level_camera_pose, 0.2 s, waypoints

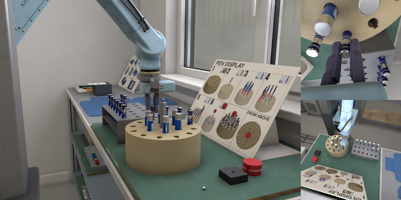R -2 206 866, 0 100 0, -93 0 -36, 14. Camera 350, 0 20 98, 100 0 0
R499552466500600500407500464014

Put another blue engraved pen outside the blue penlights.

R499552466500600500407500464009
